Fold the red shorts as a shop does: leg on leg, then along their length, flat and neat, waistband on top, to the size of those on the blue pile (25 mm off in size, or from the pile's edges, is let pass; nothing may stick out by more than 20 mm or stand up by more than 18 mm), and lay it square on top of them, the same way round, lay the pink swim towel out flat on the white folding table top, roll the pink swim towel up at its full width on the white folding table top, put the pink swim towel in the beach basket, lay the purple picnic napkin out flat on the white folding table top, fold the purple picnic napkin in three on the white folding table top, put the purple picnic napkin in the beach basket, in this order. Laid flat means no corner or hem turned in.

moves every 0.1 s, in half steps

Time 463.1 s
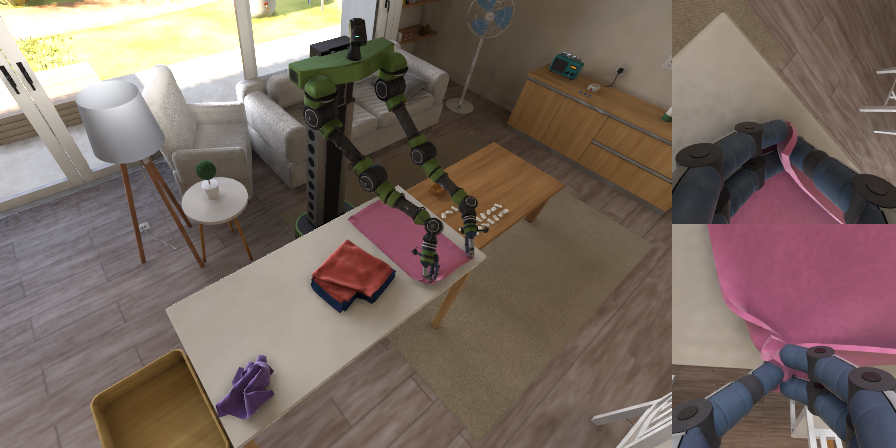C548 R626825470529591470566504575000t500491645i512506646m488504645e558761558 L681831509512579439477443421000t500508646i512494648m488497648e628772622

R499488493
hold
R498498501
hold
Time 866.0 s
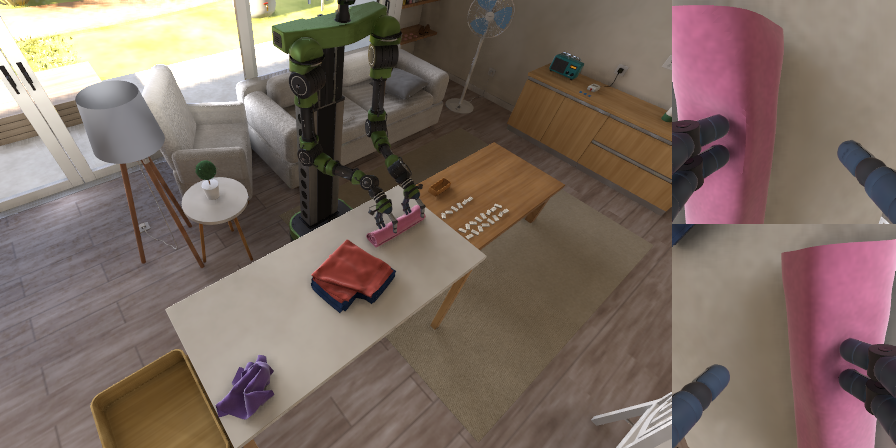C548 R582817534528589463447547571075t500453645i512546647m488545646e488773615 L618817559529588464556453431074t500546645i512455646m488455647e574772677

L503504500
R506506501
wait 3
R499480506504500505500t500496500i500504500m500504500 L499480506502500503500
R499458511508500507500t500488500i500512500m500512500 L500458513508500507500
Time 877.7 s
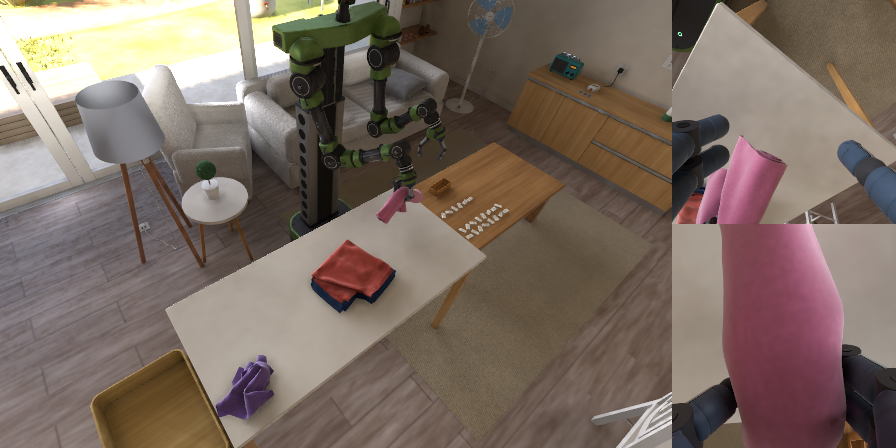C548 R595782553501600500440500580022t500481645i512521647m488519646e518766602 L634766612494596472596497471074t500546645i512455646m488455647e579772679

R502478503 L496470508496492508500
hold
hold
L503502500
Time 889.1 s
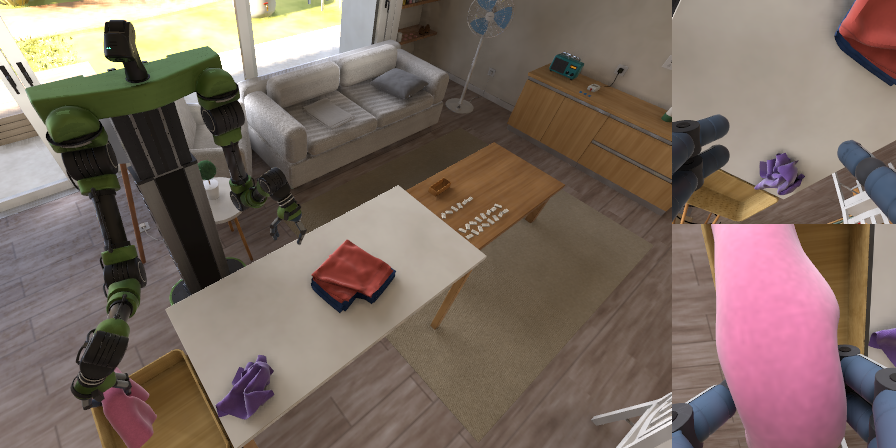C548 R365764325501600500580500560021t500481644i512520646m488519646e349744408 L470762467492595470597500474074t500546645i512455646m488455647e418772531

hold
hold
hold
hold
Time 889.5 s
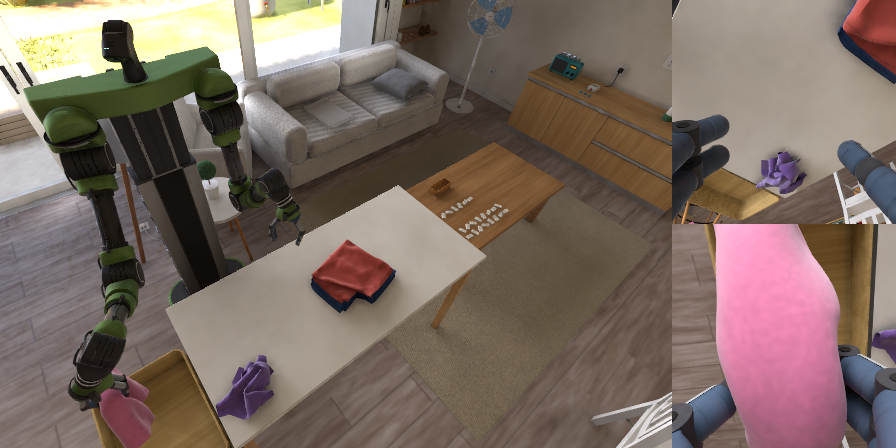C548 R365764324500600500580500560021t500481644i512520646m488519646e348743407 L470762466492595470597500474074t500546645i512455646m488455647e417772530

hold
hold
hold
hold
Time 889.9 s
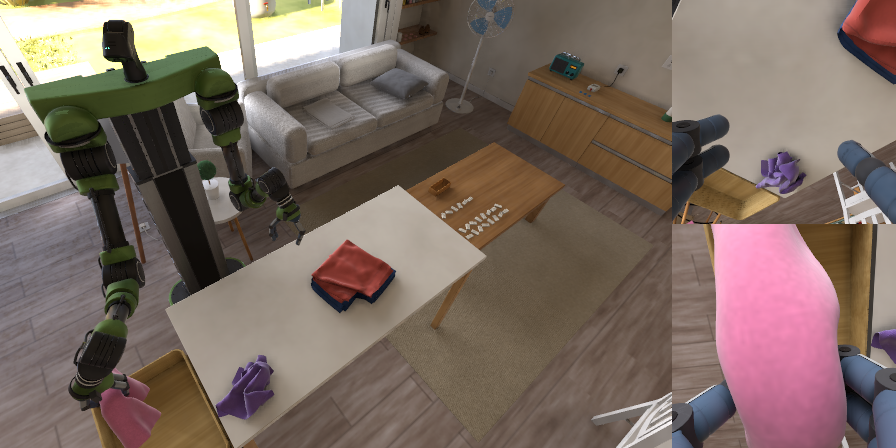C548 R365764324500600500580500560021t500481644i512520646m488519646e348743407 L470762467492595470597500474074t500546645i512455646m488455647e417772531

hold
hold
hold
hold
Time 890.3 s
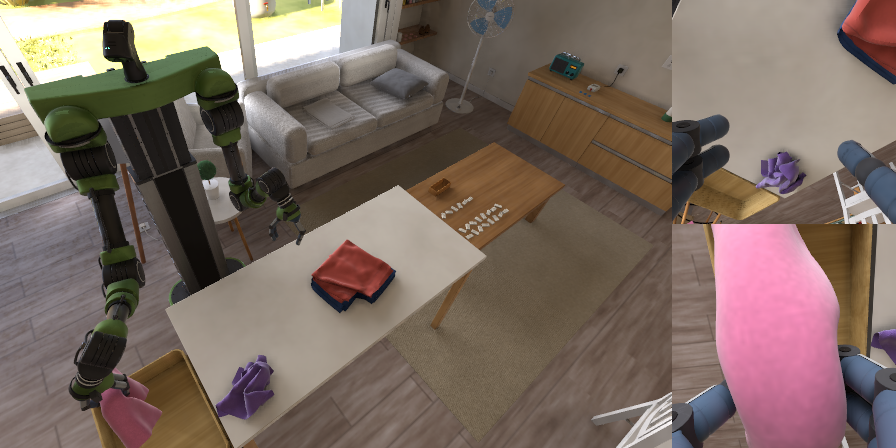C548 R365764324500600500580500560021t500481644i512520646m488519646e348743407 L470762467492595470597500474074t500546645i512455646m488455647e417772531

hold
hold
hold
hold
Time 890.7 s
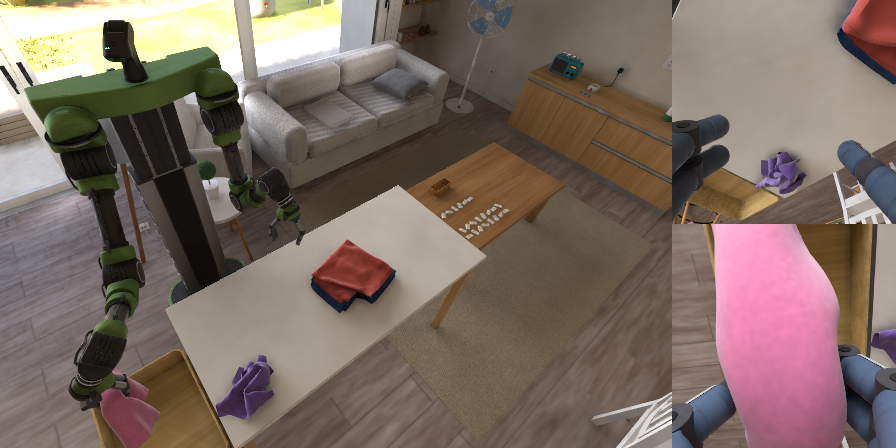C548 R365764324500600500580500560021t500481644i512520646m488519646e348743407 L470762467492595470597500474074t500546645i512455646m488455647e417772531

hold
hold
hold
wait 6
R493500495 L473492473500502500500
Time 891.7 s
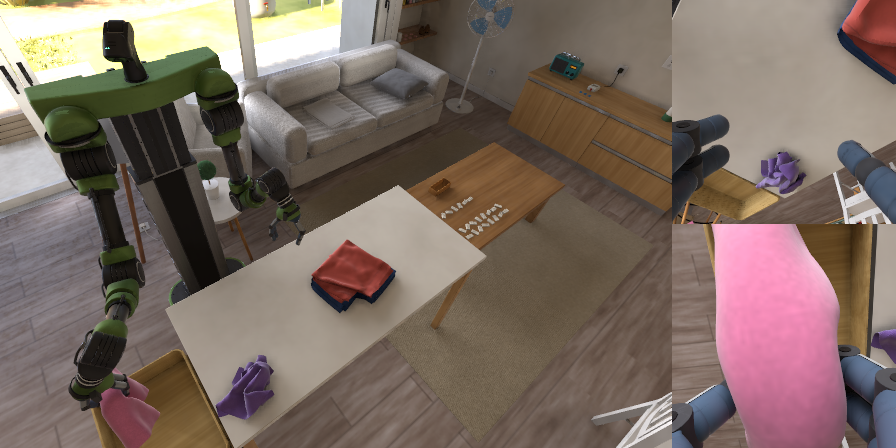C548 R365764324500600500580500560021t500481644i512520646m488519646e348743407 L470762467492595470597500474074t500546645i512455646m488455647e417772531

R491502489 L451484447500504497500
R488502484 L431478425
R486504483 L423474418500506497500
R486504483 L422474417499506498500
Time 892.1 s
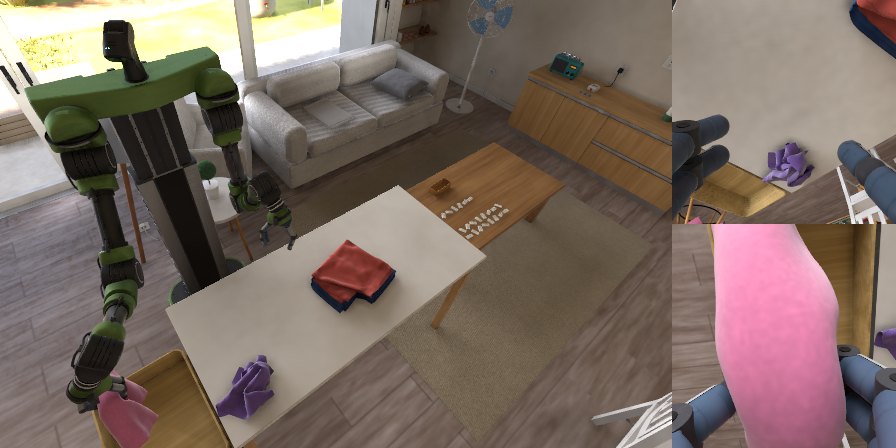C548 R364765322500600500580500560021t500481644i512520646m488519646e348742406 L461759457492595470596499472074t500546645i512455646m488455647e417771526

R488502484 L422474417499506498500
R488502484 L423476418499506498500
R488502484500498500500 L423476418500506497500
R488502484 L422474417500506497500
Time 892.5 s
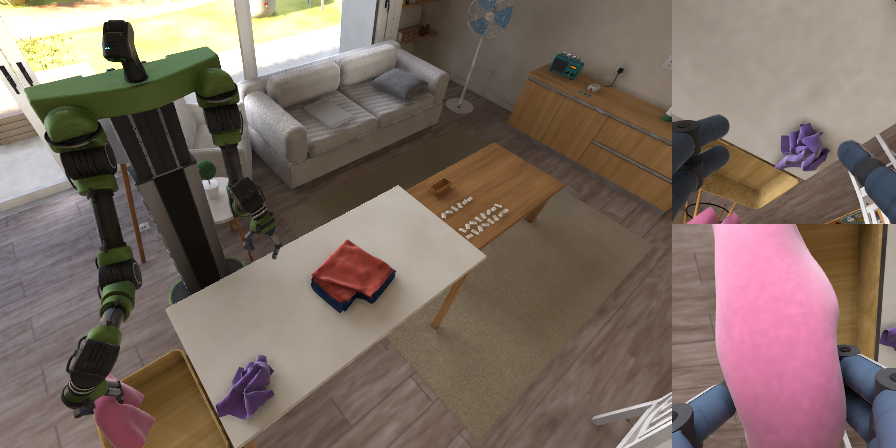C548 R362765320500600500580500560021t500481644i512520646m488519646e347741405 L450756445493595470595498469074t500546645i512455646m488455647e417769516

R488502484 L422474417499506498500
R488504484 L420474418499506498500
R488504484 L421474420499506498500
R488502484 L423474418498506497500
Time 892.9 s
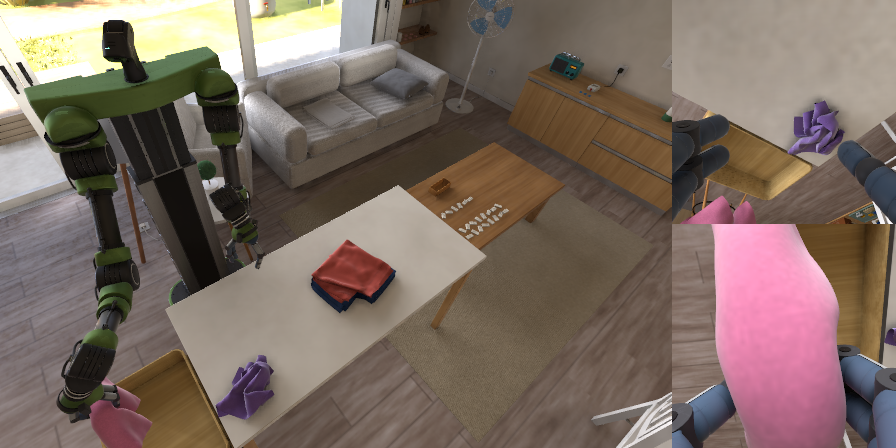C548 R361766317500600500579500561021t500481644i512520646m488519646e346740404 L438752432493595471594497466074t500546645i512455646m488455647e414766505

R488502484 L423474418
R486502483 L422474417500506497500
R486502483 L422474417500506497500
R488502484 L422474417500506497500
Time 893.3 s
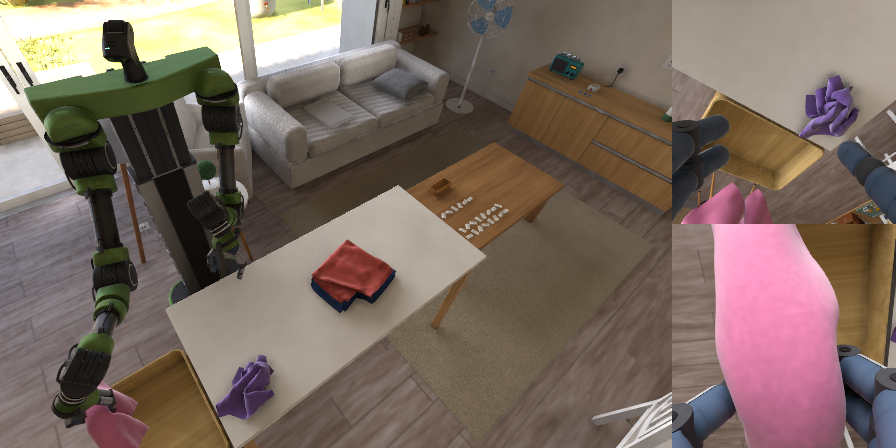C548 R359766314500600500579500561021t500481644i512520646m488519646e346738402 L425747417494595471593495463074t500546645i512455646m488455647e409761494

R488502484 L420474418498506497500
R489502486500498500500 L423474418
R489502486 L426476423498506497500
R490502490 L447482445499504498500
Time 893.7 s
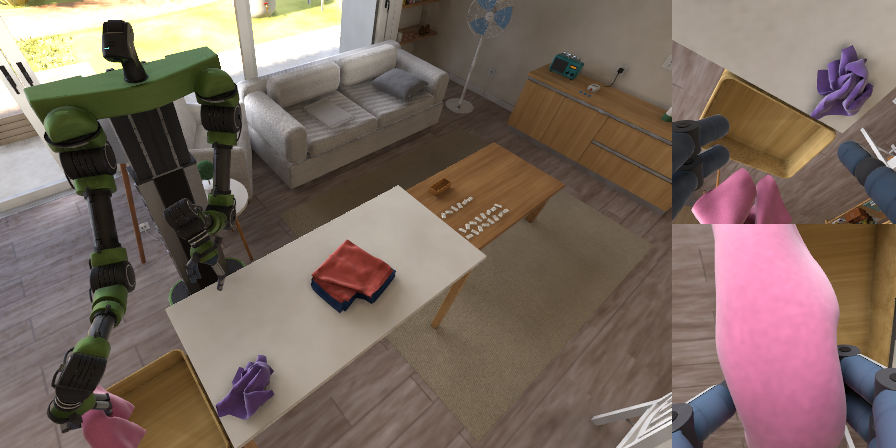C548 R357767312500600500579500561021t500481644i512520646m488519646e345737401 L413743404494595471592493461074t500546645i512455646m488455647e404755485

L468490469
R496500498
hold
hold
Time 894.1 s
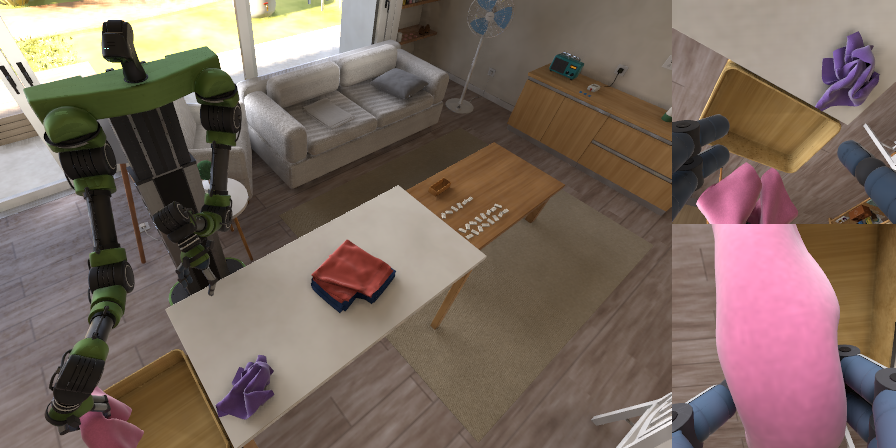C548 R357767311500600500579500562021t500481644i512520646m488519646e345737400 L409742400494595471591493459074t500546645i512455646m488455647e402753482

hold
hold
R496500501
R493498501 L494498502
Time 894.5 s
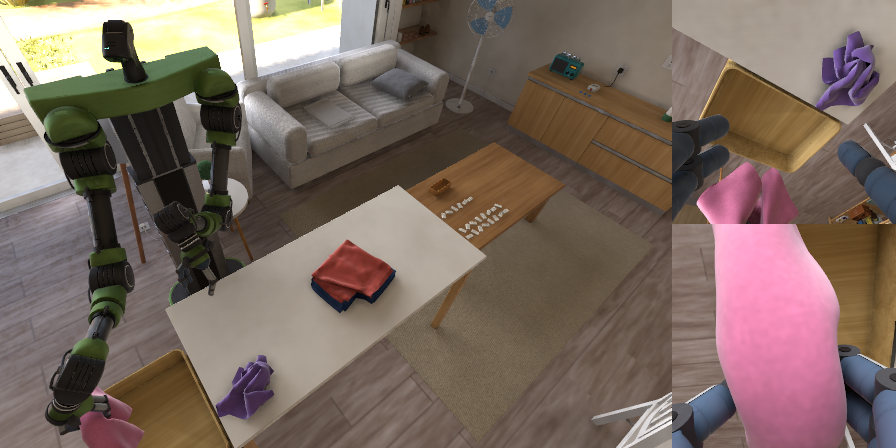C548 R357767311500600500579500562021t500481644i512520646m488519646e345737400 L409742400494595470591493459074t500546645i512455646m488455647e402753482

R491496502 L491496502
hold
hold
R496500501
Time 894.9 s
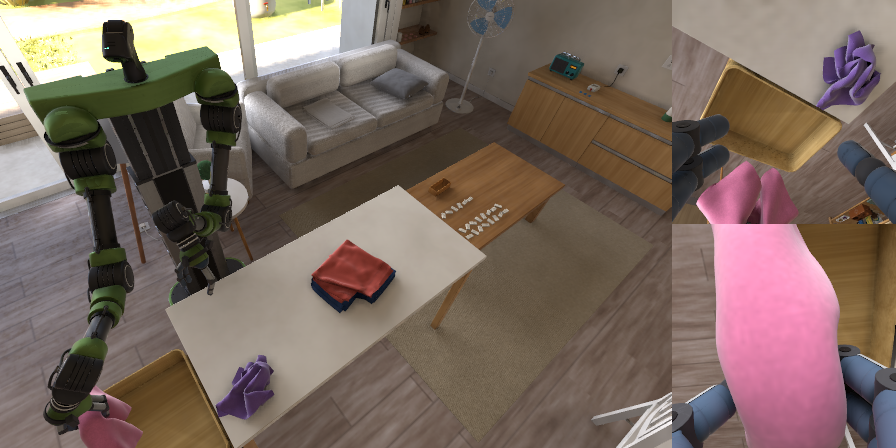C548 R356766311500600500579500562021t500481644i512520646m488519646e345737400 L408742400494595470591493459074t500546645i512455646m488455647e401753482

hold
hold
hold
hold
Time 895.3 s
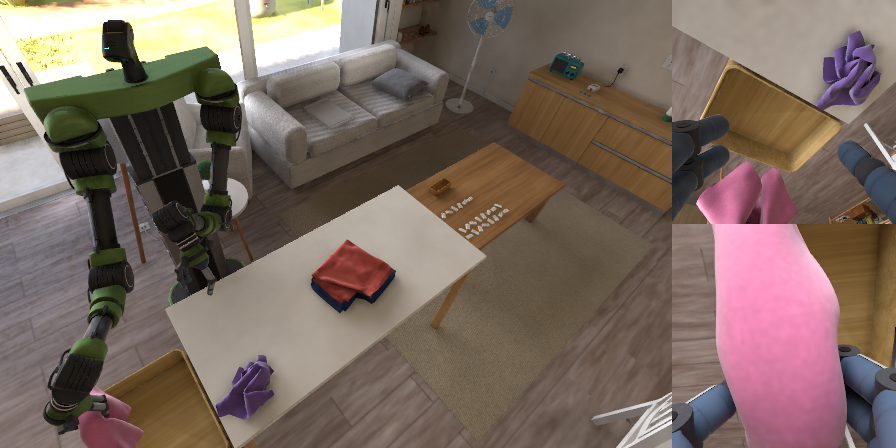C548 R356766311500600500579500562021t500481644i512520646m488519646e344737400 L408742400494595470591493459074t500546645i512455646m488455647e401753482

R497506500e500508500 L497508500e500508500
R497518500e500520500 L497520500e500520500
R497534500e500536500 L498536501e500534500
R497548500e500548500 L498548501e501548502
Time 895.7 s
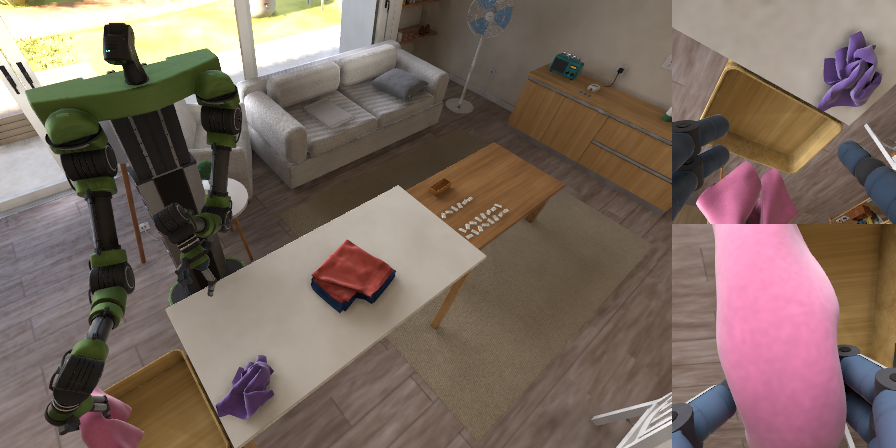C548 R356769311500600500579500562021t500481644i512520646m488519646e344739400 L408744400494595470591493459074t500546645i512455646m488455647e401755482

R498562501e500556503 L498562501e501558504
R498568501e500560503 L497568500e501562507
R498564501e500560503 L497564500e501560504
R497560500e500558500 L497558500e498558501
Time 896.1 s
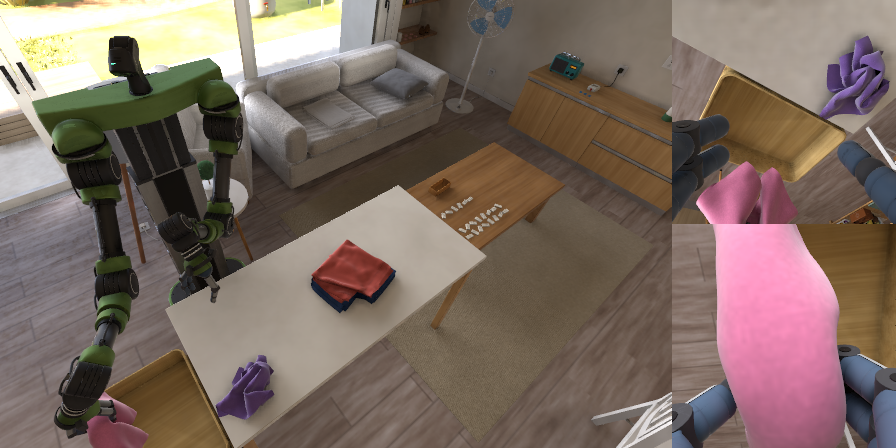C548 R356779311500600500579500562021t500481644i512520646m488519646e344749400 L408755400494595470591493459074t500546645i512455646m488455647e402765483

R497560500e500558500 L497558500e500558500
R497558500e500558500 L497558500e500558500
R497558500e500558500 L497558500e500558500
R497556500e500558500 L497556502e500558500
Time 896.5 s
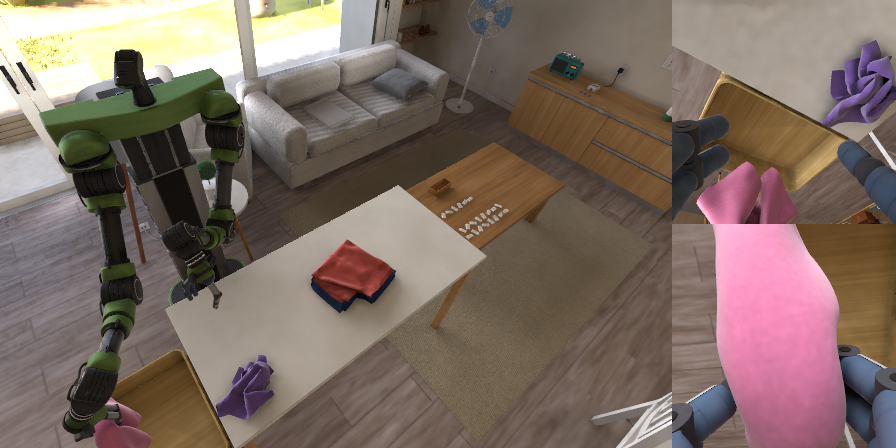C548 R356789311500600500579500562021t500481644i512520646m488519646e344758401 L408764400494595470591493459074t500546645i512455646m488455647e402774483

R498556501e500558500 L497558502e500558500
R498556501e500558500 L498558501e500558500
R498556501e500558500 L497558500e500556500
R497556500e500556500 L497554500e499556498
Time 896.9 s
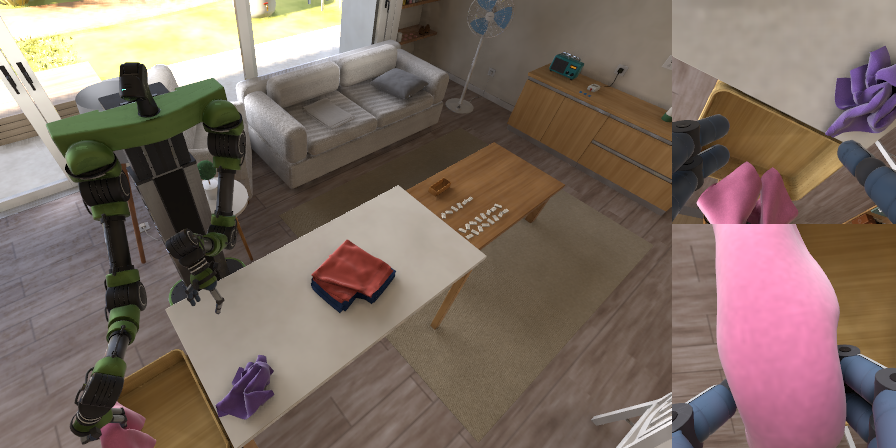C548 R356798311500600500579500562021t500481644i512520646m488519646e344767401 L408773400494595470591493459074t500546645i512455646m488455647e402783483

R497554500e500556500 L497554500e499556498
R497548500e502554499 L497548500e499554496
R497538500e500548497 L498540501e499546493
R498524501 L498524501
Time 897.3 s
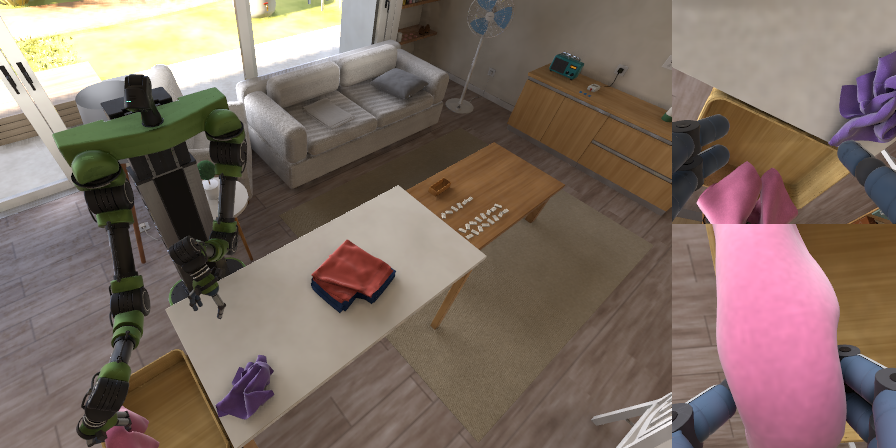C548 R356806311500600500579500562021t500481644i512520646m488519646e344776400 L408782400494595470591493459074t500546645i512455646m488455647e401792482

hold
hold
hold
hold
hold
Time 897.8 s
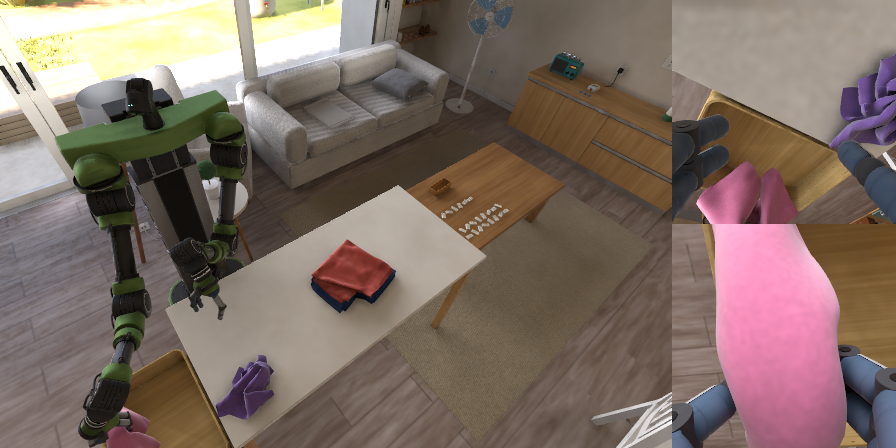C548 R356807311500600500579500562021t500481644i512520646m488519646e344778400 L408783400494595470591493459074t500546645i512455646m488455647e401794482

R497500500
hold
hold
hold
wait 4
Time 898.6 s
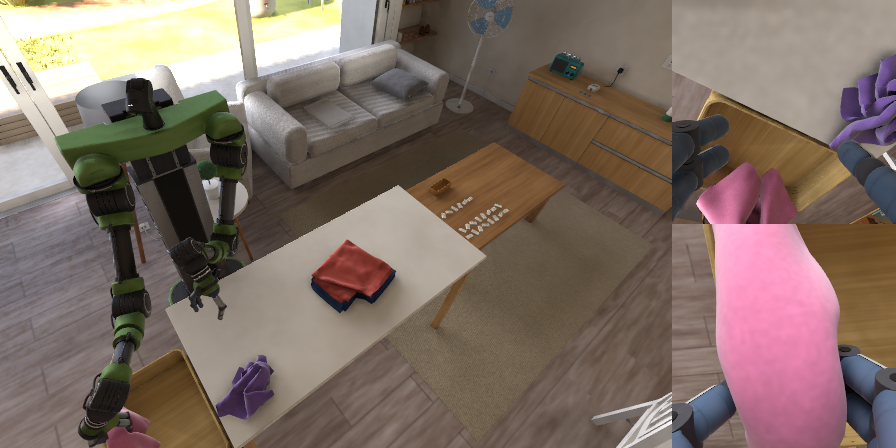C548 R356807311500600500579500562021t500481644i512520646m488519646e344778400 L408783400494595470591493459074t500546645i512455646m488455647e401794482

R497512500
R496524498
R495534497 L497500500
R493536495
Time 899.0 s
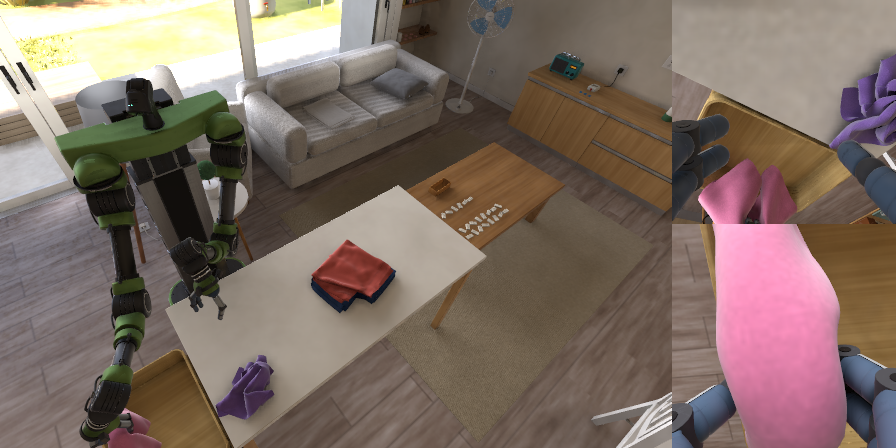C548 R355811311500600500579500562021t500481644i512520646m488519646e344778401 L408783400494595470591493459074t500546645i512455646m488455647e402794482

R493536495
R495536497
R495536497
R496534498499500498500
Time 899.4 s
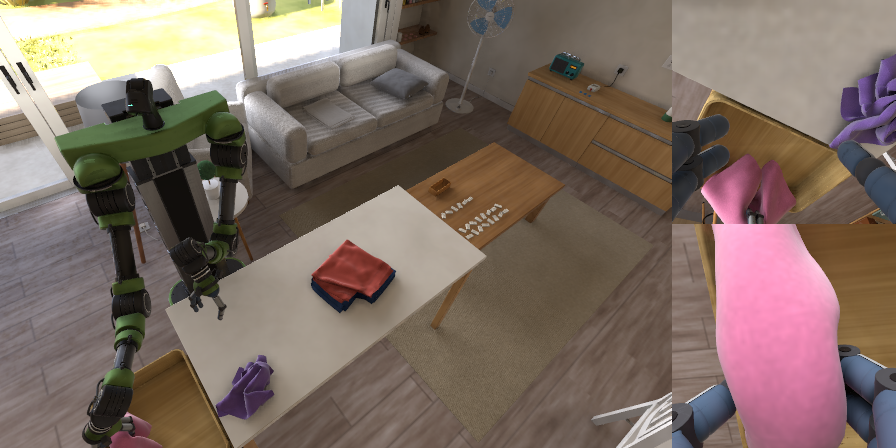C548 R355817310500600500579500562021t500481644i512520646m488519646e344779401 L408783400494595470591493459074t500546645i512455646m488455647e401794482

R501532502
R509526508
R514524512
R516522513
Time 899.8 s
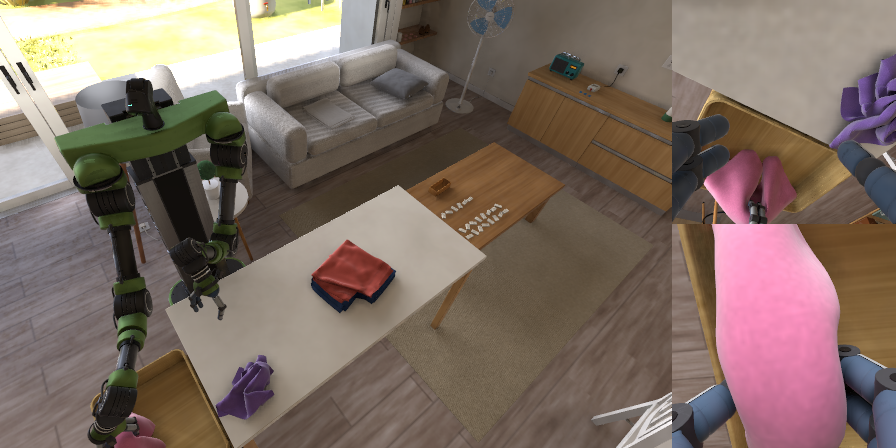C548 R356821311501600500579500562021t500481644i512520646m488519646e344781403 L408783400494595470591493459074t500546645i512455646m488455647e401794482

R518518516
R520514519
R522510521
R525510521
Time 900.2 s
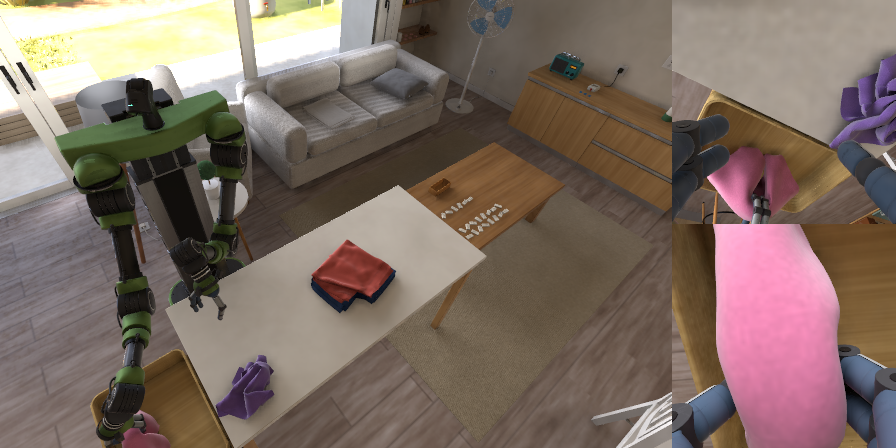C548 R360824314501600500579500562021t500481644i512520646m488519646e345783405 L408783400494595470591493459074t500546645i512455646m488455647e401794482

R525510521
R525510521
R526510523
R526512523
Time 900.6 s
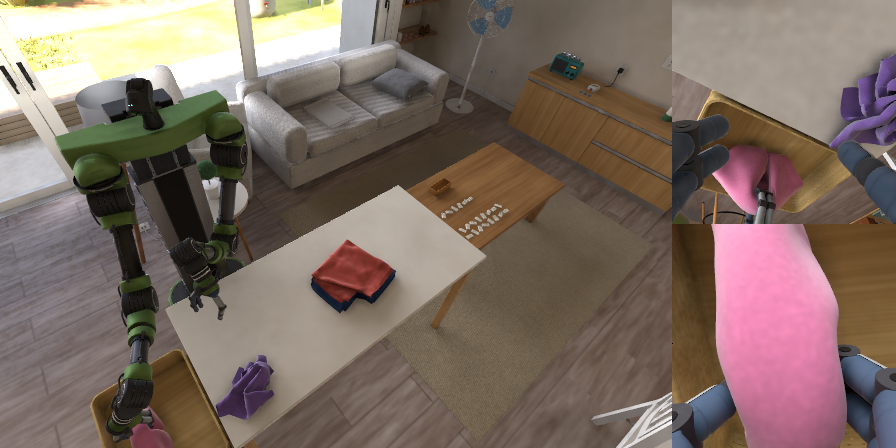C548 R364825317501600500579500562021t500481644i512520646m488519646e347785407 L408783400494595470591493459074t500546645i512455646m488455647e401794482

R525514521
R523516520
R523518520
R523520520
